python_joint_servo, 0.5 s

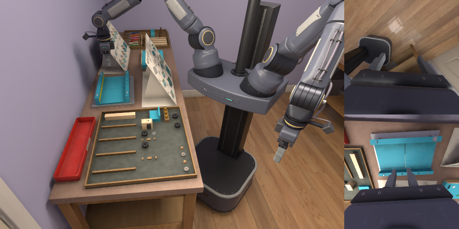R joints 20 30 -32 78 2 61 -9, 407 -559 196, 0 0 -100, -62 -79 1, 28. L joints 28 21 4 112 -29 42 -89, 377 370 141, 0 -1 -100, 100 7 0, 90. Torso joints 587. Base. Camera 1025 420 713, -60 -51 -62, -65 76 0
right.servo_j([0.355, 0.530, -0.555, 1.357, 0.030, 1.061, -0.157])
right.gripper.move(0.028)
left.servo_j([0.495, 0.365, 0.077, 1.962, -0.513, 0.739, -1.556])
left.gripper.move(0.090)
torso.move(0.587)
base.move(0.000, 0.000, 0.000)

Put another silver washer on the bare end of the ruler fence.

right.servo_j([0.048, 0.457, -0.563, 1.613, -0.080, 0.954, 0.132])
left.servo_j([0.495, 0.364, 0.077, 1.962, -0.513, 0.738, -1.557])
base.move(0.000, 0.000, 0.001)
